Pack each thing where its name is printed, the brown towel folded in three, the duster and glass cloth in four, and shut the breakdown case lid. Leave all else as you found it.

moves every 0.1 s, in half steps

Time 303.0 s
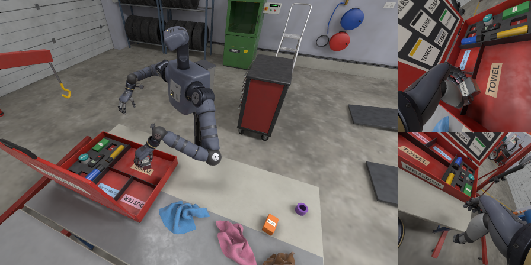C542 R373700531500600500448500415080t515499624i521594626m504594625r487595622l473593608e402668628 L423708417500600500595500532039t514483625i521429625m504428626r487429622l472432609e520693412

L415496547502530501500
L417500551502528501500
L419502556500526503500t501481496
L422502558499526502500
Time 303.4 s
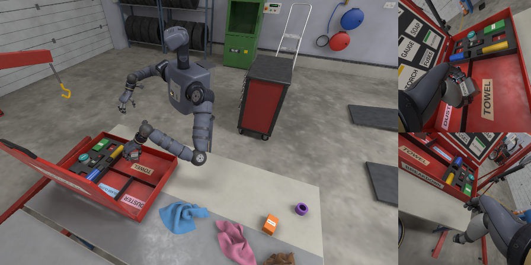C542 R373700531500600500448500415080t515499624i521594626m504594625r487595622l473593608e402668628 L405708428500600500599500512039t515482625i521428625m504428626r487429622l472432609e500696414

L425504561500526500500
L425504561502524501500
L424504562500524503500
L424504562499524502500
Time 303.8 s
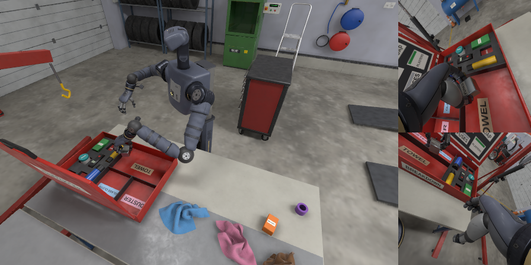C542 R373700531500600500448500415080t515499624i521594626m504594625r487595622l473593608e402668628 L390709440500600500600500495039t515482624i521428625m504428626r487429622l472432609e483696418

L425504561500524500500
L425504561502526501500
L425504561500526503500
L425506561500524503500
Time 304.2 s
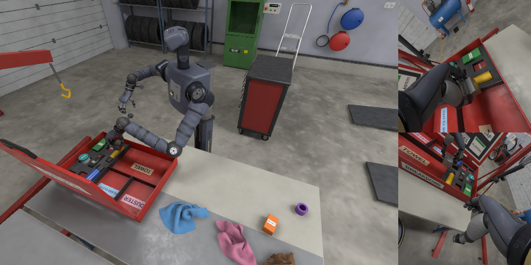C542 R373700531500600500448500415080t515499624i521594626m504594625r487595622l473593608e402668628 L372710455500600500596500474039t515482624i521428625m504428626r487429622l472432609e467693425

L427506559500522500500
L428508557500520500500
L433512551500518503500
L441518545500512503500
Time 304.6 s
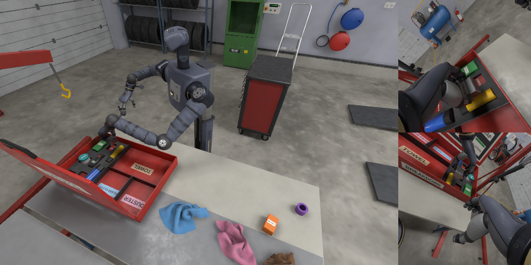C542 R372700531500600500448500415080t515499624i521594626m504594625r487595622l473593608e402668628 L356713467500600500592500460039t515482624i521428625m504428626r487429622l472432609e452688434

L450524537502506501500e462476528
L459530529t502481497e470474515
L471536517e482480506
L482540509e492488501
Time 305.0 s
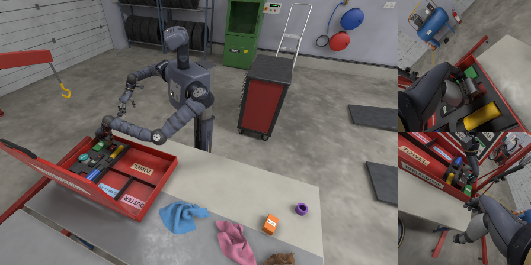C542 R372700531500600500448500415080t515499624i521594626m504594625r487595622l473593608e402668628 L348720473500600500591500458039t516482625i521428625m504429625r487429622l472432609e445682439

L492540504e497494495
L497536500e500494490
L500526497e500494490
L501516498e502494491
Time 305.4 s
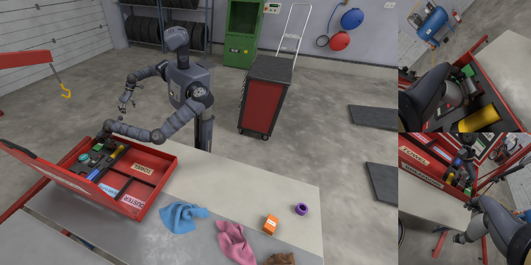C542 R372700531500600500448500415080t515499624i521594626m504594625r487595622l473593608e402668628 L347727473500600500591500458039t516482625i521428625m504429625r487430622l472432609e444681438

L501510498e501496493
L501504498
Lt499481496
hold
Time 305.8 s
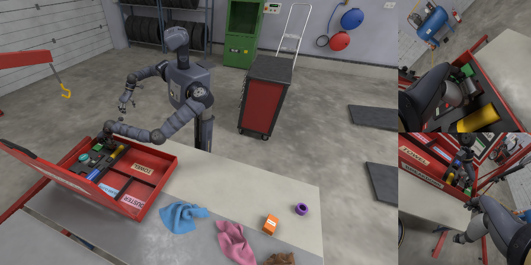C542 R373700531500600500448500415080t515499624i521594626m504594625r487595622l473593608e402669628 L348728473500600501591500458039t516482625i521428625m504429625r487429622l472432609e444680437

hold
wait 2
L500502500
L500504503499502502500e498492496
L502504504e495490493
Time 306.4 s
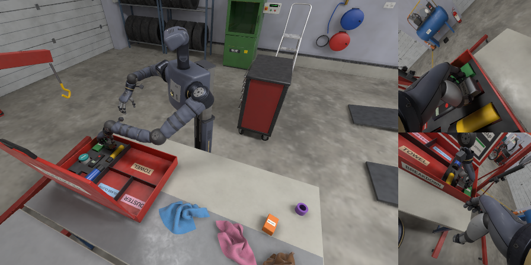C542 R373700531500600500448500415080t515499624i521594626m504594625r487595622l473593608e402668628 L347728474499600500591501458039t516482625i521428625m504429625r487429622l472432609e444680437

L502504501498502499500e497490495
L500508503e497492497
L500508503e497492497
L500508503e498492496
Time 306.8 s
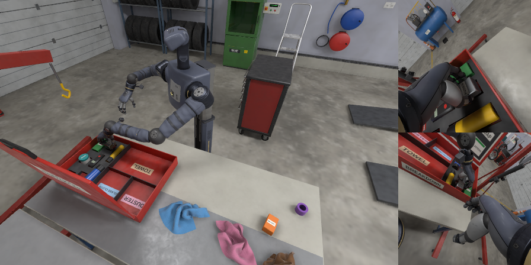C542 R373700531500600500448500415080t515499624i521594626m504594625r487595622l473593608e402668628 L348730474500600500590500457039t516482625i521428625m504429625r487429622l472432609e443678436

L500510500e498492496
L501510498e498494496
L501510498e498494496
L500510500e498492496
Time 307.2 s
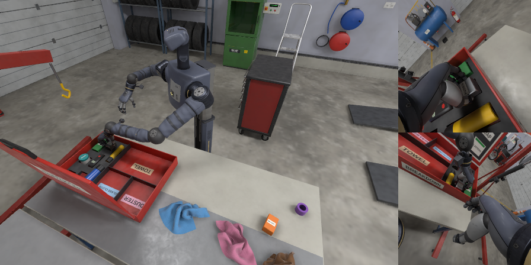C542 R373700531500600500448500415080t515499624i521594626m504594625r487595622l473593608e402668628 L348732474500600500590500457039t516482625i521428625m504429625r487429622l472432609e443676435

L500510500e498494499
L500510500
L502510501
L502508501
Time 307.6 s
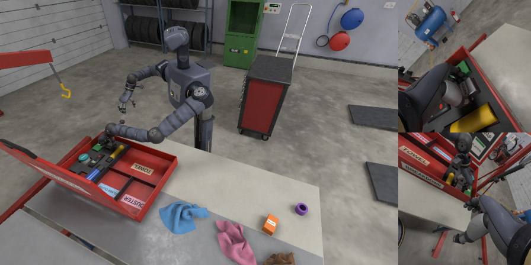C542 R373700531500600500448500415080t515499624i521594626m504594625r487595622l473593608e402668628 L348734474500600500590500457039t516482625i521428625m504429625r487429622l472432609e443676435

L501508498e498494496
hold
L501508498
hold
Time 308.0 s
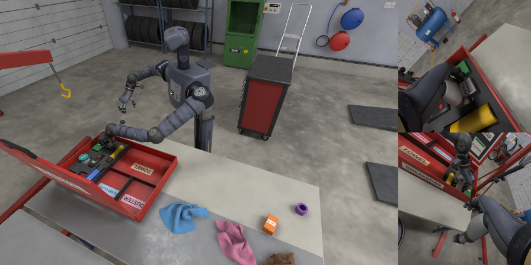C542 R373700531500600500448500415080t515499624i521594626m504594625r487595622l473593608e402668628 L347735474499600500590501457039t516482625i521428625m504429625r487429622l472432609e442675434

hold
L500500500500500500500
hold
hold
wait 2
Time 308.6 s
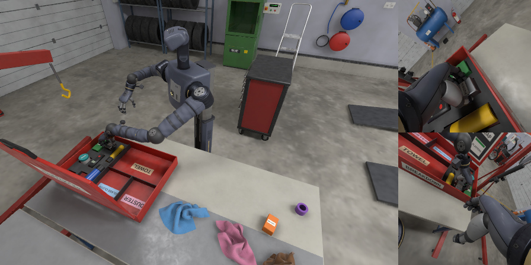C542 R373700531500600500448500415080t515499624i521594626m504594625r487595622l473593608e402668628 L347734474499600500590501457039t516482625i521428625m504429625r487429622l472432609e443675434

Lt499487498i500507499m500503500r501502500
Lt500496500i500502500m500501500r500501500
Lt500501500i500499500m500499500r500499500l500499500
Lt500502500i500498500m500498500r500498500l500497500
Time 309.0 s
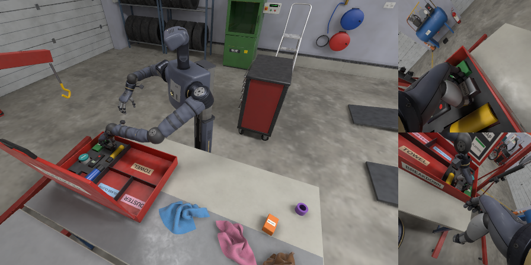C542 R373700531500600500448500415080t515499624i521594626m504594625r487595622l473593608e402668628 L347734474499600500590501457042t516484625i521427626m504428626r487429622l472432609e443675434

Lt500503500i500496500m500496500r500496500l500496500
Lt500503500i500496500m500495500r500496500l500495500
hold
Lm500496500
Lr500499500
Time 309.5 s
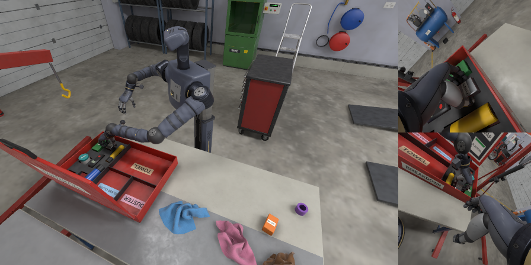C542 R373700531500600500448500415080t515499624i521594626m504594625r487595622l473593608e402668628 L348734474499600500590501457049t516488625i521423626m504424625r487424622l472426609e443675434

Lm500496500
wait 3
Lm500496501
L500500500500500497500
L503492500
L503480500
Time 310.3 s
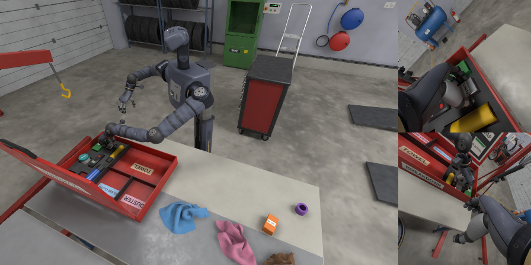C542 R373700531500600500448500415080t515499624i521594626m504594625r487595622l473593608e402668628 L348733474500600500590500457051t516488625i521423626m504420626r487424622l472426609e443675434

L503462497t500499500i500499500r500498500l500497500
L507448495t500498500m500501500l500493500
L513436493t499497500m500502500l500494500
L521432486500496500500r501499500
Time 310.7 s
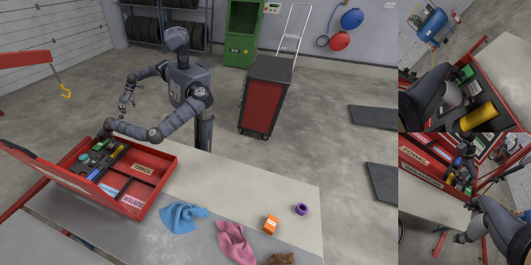C542 R373700531500600500448500415080t515499624i521594626m504594625r487595622l473593608e402668628 L350721473500600500591500457049t515486625i521422626m504421626r487422622l472420609e443671429

L535444472500490500500
L551460462500486500500m500501499e541486440
L564478449501482498500
L575490442501480498500
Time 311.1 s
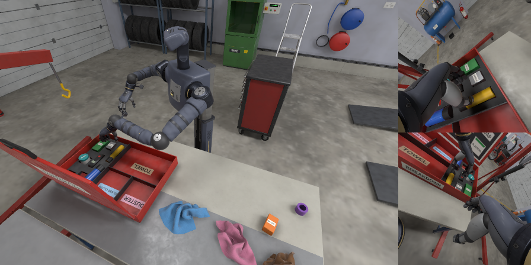C542 R373700531500600500448500415080t515499624i521594626m504594625r487595622l473593608e402669628 L362714464499600500595500469047t515485625i521422626m504422625r488421622l472420609e452668417

L580498439500478497500
L579498438500478497500
L579498438501476498500
L579498438501476498500e580496454
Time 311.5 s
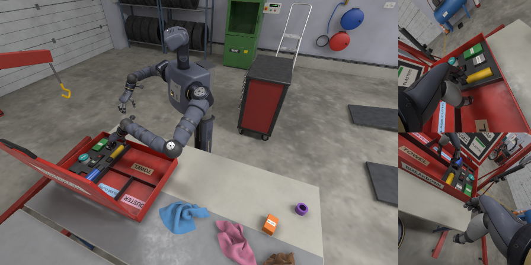C542 R372700531500600500448500415080t515499624i521594626m504594625r487595622l473593608e402669628 L379713450500600500599500486047t515485625i521422626m504423625r488421622l472420609e469670405

L580498439500478497500
L580498439498478499500
L577498439500476500500
L577498439501476498500
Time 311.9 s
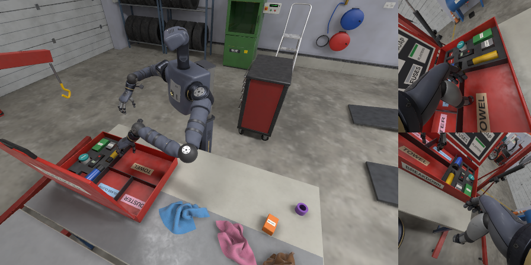C542 R373700531500600500448500415080t515499624i521594626m504594625r487595622l473593608e402669628 L396712436500600500600500504047t515485625i521422626m504422625r488421622l472420609e488669397

L577498439500478497500
L579498440500478497500t500500499m500499500r500499500l500499500
L581498442500476497500e588470486
L582498443500474500500t500502500i500498500m500497501r500498500l500498500
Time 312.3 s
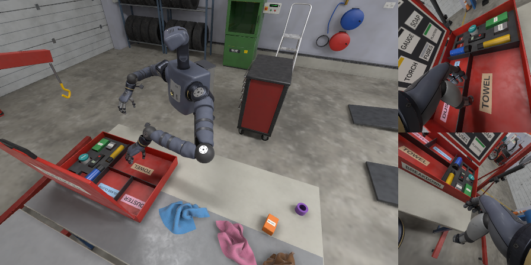C542 R373700531500600500448500415080t515499624i521594626m504594625r487595622l473593608e402668628 L414712423501600500598499522048t515485624i521422626m504422625r488421622l472419609e508664393

L586500448500472500500m500498500l500498500
L587502452498470499500t500504500i500496500m500497500r500497500l500497500
L589502454498470499500
L589502454501470498500t500503500i500497500m500497500r500497500l500497500
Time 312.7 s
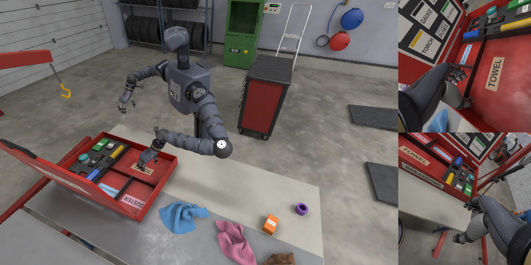C542 R373700531500600500448500415080t515499624i521594626m504594625r487595622l473593608e402668628 L433712413501600500590500543055t515488624i521418626m504418625r488418622l472416609e528657394

L588502455501468498500t500502500i500498500m500497500r500497500
L588502455500468500500t500504500i500497500m500496500r500496500l500497500
L589502454500470500500i500497500l501498500
L589502454498470499500t500504500i500496500m500497500r500497500l501497500
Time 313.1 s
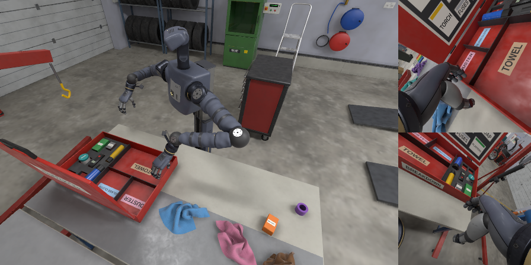C542 R373700531500600500448500415080t515499624i521594626m504594625r487595622l473593608e402668628 L453713402500600500578500563062t515492624i522415626m504414625r488414622l472412609e546644399

L589502454498470499500m500497500
L589502454500468500500t500504500i499496500m500496500r500496500l500497499
L588502455501468498500
L588502455500470500500t500504500i500497500m500497500r500496500l499496498e543446542
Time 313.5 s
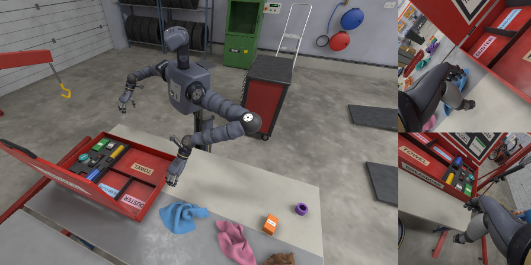C542 R373700531500600500448500415080t515499624i521594626m504594625r487595622l473593608e402668628 L469713393501600500563500578070t515496624i521411626m504411625r488410622l473410609e558629407

L589502454500470500500
L589500454498468499500t500503500i500497500m500497500r500497500l500495498
L590502455500468497500
L589502456500470500500t500502500i500497500m500497500r500498500
